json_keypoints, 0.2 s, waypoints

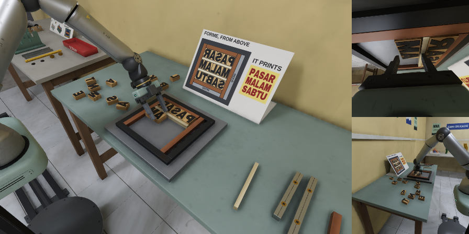R 537 -244 54, 0 -59 -81, 100 0 0, 60. Base. Camera 113 -730 587, 55 51 -66, 67 -74 -1
{"arm": {"points": [537.6, -173.8, 151.6, 497.5, -244.0, 54.5, 577.1, -244.2, 54.3]}, "base": [0.0, 0.0, 0.000]}

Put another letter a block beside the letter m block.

{"arm": {"points": [537.7, -173.7, 151.9, 495.8, -243.7, 54.5, 579.3, -243.7, 54.4]}, "base": [0.0, -0.1, 0.000]}
